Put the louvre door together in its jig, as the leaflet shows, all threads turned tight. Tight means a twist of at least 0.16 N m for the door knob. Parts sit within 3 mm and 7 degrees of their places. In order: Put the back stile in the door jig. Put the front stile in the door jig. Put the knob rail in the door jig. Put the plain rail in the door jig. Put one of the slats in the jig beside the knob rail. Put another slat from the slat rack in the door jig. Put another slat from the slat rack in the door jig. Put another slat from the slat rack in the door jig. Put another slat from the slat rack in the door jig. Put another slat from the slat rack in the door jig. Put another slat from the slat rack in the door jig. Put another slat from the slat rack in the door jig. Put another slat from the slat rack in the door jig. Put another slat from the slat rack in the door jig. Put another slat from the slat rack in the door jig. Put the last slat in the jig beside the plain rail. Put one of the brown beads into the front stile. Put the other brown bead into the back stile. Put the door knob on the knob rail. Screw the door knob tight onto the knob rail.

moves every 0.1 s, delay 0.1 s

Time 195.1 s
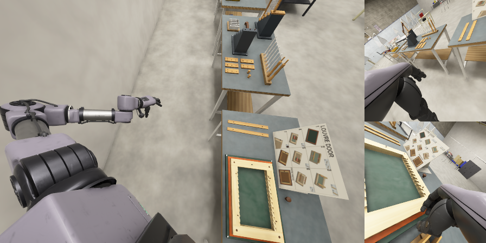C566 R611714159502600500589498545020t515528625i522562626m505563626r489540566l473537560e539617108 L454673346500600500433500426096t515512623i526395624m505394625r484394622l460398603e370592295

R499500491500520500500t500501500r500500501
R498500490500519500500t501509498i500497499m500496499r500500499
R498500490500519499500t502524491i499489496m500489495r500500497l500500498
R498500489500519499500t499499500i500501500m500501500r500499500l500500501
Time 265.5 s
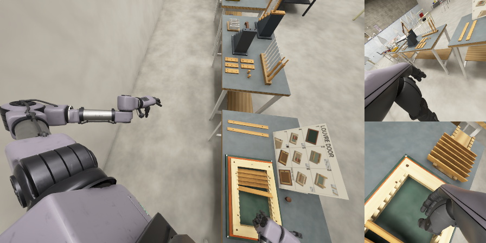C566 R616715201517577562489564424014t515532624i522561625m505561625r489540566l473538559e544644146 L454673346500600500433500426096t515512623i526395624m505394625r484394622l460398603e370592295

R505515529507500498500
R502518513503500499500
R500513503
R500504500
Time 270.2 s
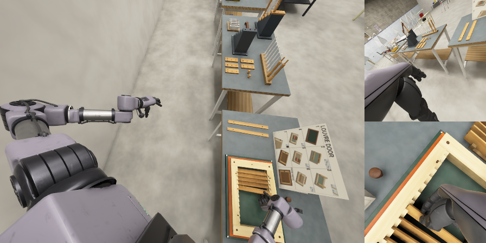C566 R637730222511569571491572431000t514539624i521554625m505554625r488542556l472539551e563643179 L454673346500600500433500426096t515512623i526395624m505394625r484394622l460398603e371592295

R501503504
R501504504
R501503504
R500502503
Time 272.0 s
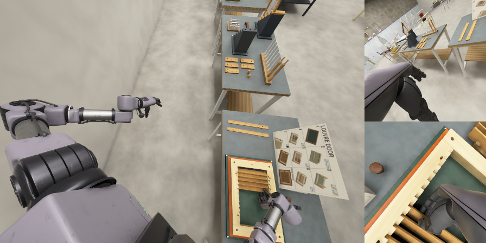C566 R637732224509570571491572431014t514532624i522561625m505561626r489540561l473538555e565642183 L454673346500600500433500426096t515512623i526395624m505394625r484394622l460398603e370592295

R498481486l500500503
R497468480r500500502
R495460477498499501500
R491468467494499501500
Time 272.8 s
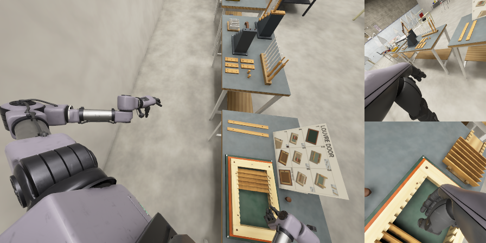C566 R631715201508578562490562423014t515532624i522561625m505561626r489540566l473538559e558642154 L454673346500600500433500426096t515512623i526395624m505394625r484394622l460398603e371592295

R483500449489500502500
R483500448488500502500
R483499448488500502500
R484499449489500501500
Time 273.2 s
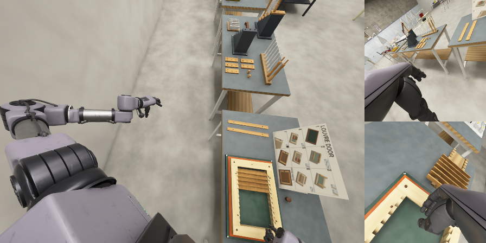C566 R624715178506588547489548413014t515532624i522561625m505561626r489540566l473538559e555637138 L454673346500600500433500426096t515512623i526395624m505394625r484394622l460398603e371592295

R483500449489500501500
R483500450489500502500
R483499448488500502500
R484499449488500502500
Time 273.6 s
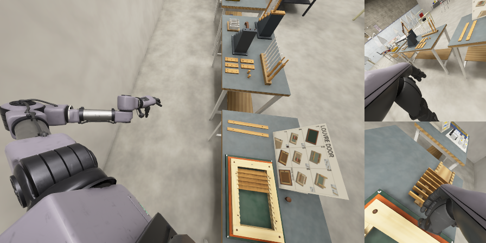C566 R616715155504595532488532406014t515532624i522561625m505561626r489540566l473538559e552629124 L454673346500600500433500426096t515512623i526395624m505394625r484394622l460398603e371592295

R484500449488500502500
R483500448488500502500
R483500449488500501500
R484500450489500501500
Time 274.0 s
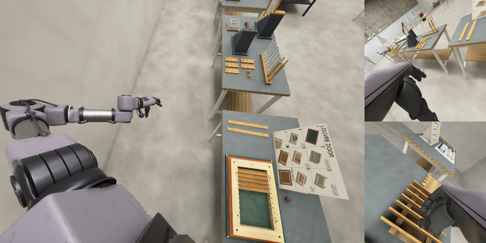C566 R609715132502599515488515402014t515532624i522561625m505561626r489540566l473538559e551621115 L454673346500600500433500426096t515512623i526395624m505394625r484394622l460398603e371592295

R484501450489500502500
R486509455490500502500
R487519462491500501500
R491525477494500500500
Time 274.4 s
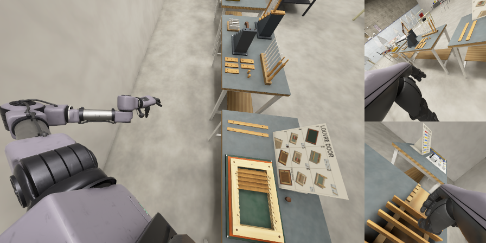C566 R602717109499600499488499401014t515532624i522561625m505561626r489540566l473538559e547617111 L454673346500600500433500426096t515512623i526395624m505394625r484394622l460398603e370592295

R496525490
R499516499
R500506501
hold
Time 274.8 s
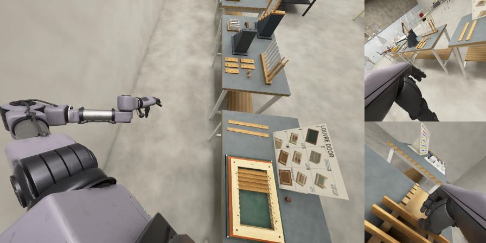C566 R600726103499600494488494401014t515532624i522561625m505561626r489540566l473538559e543626117 L454673347500600500433500426096t515512623i526395624m505394625r484394622l460398603e371592295

hold
R500508501
R500515501
R500517501
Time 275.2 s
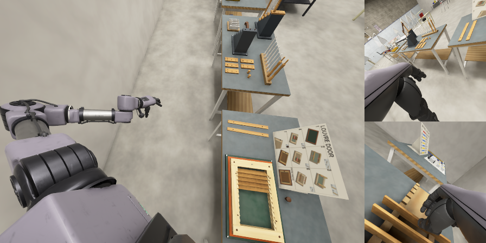C566 R600727103499600493488493401014t515532624i522561625m505561626r489540566l473538559e542627118 L454673346500600500433500426096t515512623i526395624m505394625r484394622l460398603e370592295

R500513500
hold
R500502500
hold
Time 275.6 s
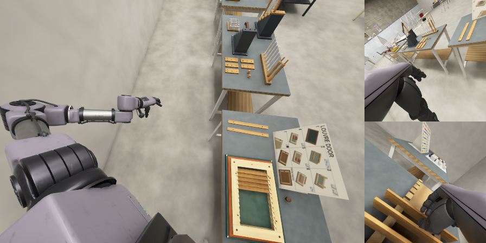C566 R600733103499600494488494401014t515532624i522561625m505561626r489540566l473538559e542632123 L454673346500600500433500426096t515512623i526395624m505394625r484394622l460398603e370592295

Rt500502500i500498500m500497500
Rt500505500i500495500m500494500
hold
Rt500505500i499495500m500494500
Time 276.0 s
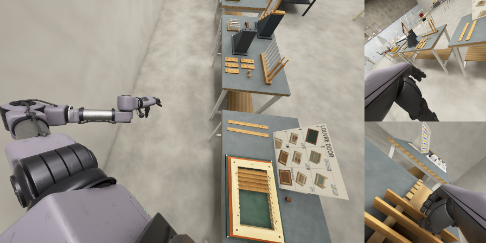C566 R600733103499600493488493401010t515534624i522559625m505558626r489540566l473538559e542632124 L454673346500600500433500426096t515512623i526395624m505394625r484394622l460398603e370592295

Rt500504500i499494500m500494500
Rt499500500m500499499
Rt501511496i500495498m500494496r500500499l500500499
Rt503524490i499491495m500490493r500500497l500500498
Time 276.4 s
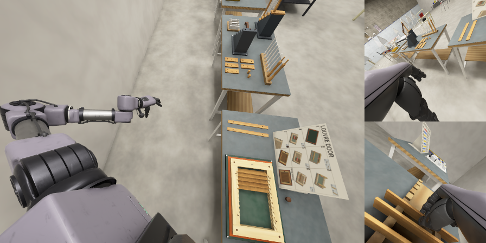C566 R600733103499600493488493401003t515536625i521554626m505554627r489540566l473538559e542632124 L454673346500600500433500426096t515512623i526395624m505394625r484394622l460398603e370592295

R500498500t504532484i499487493m500486492l500500497
R500486500t504530485r500500497
R500473500t504529486i499485493m500485492r500500497l500500498
R501464504501500500500l500500498
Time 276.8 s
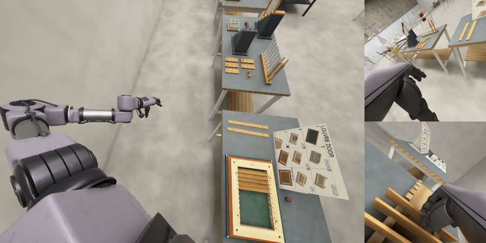C566 R600730103500600493488493401000t515539624i521554625m505554625r489540563l473538556e542630121 L454673347500600500433500426096t515512623i526395624m505394625r484394622l460398603e371592295

R503462512503500500500r500500497l500500498
R505472528508500500500
R508487544512500500500r500501497l500501498
R509497553514500500500
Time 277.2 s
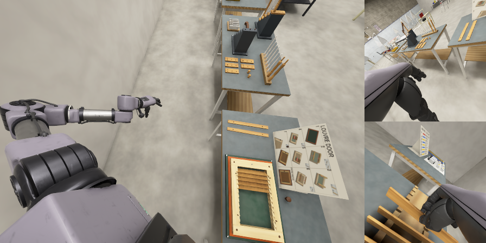C566 R601716109501600498488499401000t515539624i521554625m505553625r489540559l473538554e547616109 L454673346500600500433500426096t515512623i526395624m505394625r484394622l460398603e371592295

R510500555514500499500
R511500553514500499500r500501498l500501498
R511500555514500499500
R510500554514500499500
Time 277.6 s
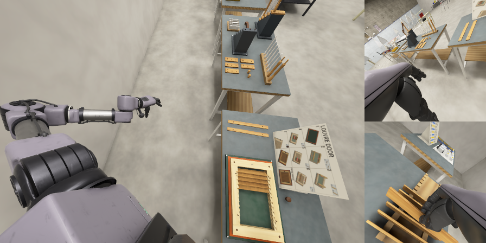C566 R606715133502598519488519402000t515539624i521554625m505553625r488541557l473539552e549618112 L454673346500600500433500426096t515512623i526395624m505394625r484394622l460398603e370592295

R510501555514500499500
R510501554514500499500
R511501554514500498500
R511501554514500498500
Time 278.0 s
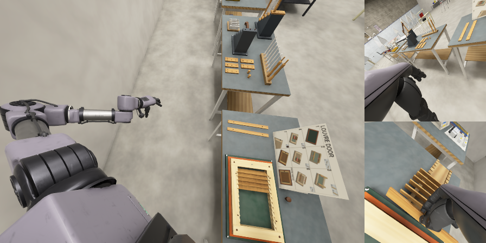C566 R609715154503593536488536407000t515539624i521554625m505553625r488542556l472539551e550626120 L454673346500600500433500426096t515512623i526395624m505394625r484394622l460398603e370592295

R510501553514500499500
R510501553514500499500
R510501553514500498500
R510502554514500498500
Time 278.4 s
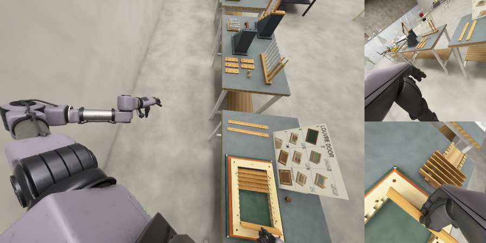C566 R615715182505582556489557418000t515539624i521554625m505553625r488542556l472539551e550635131 L454673346500600500433500426096t515512623i526395624m505394625r484394622l460398603e370592295

R510505549512500498500
R507511535509499499500
R503515521505500499500
R501511508502500499500
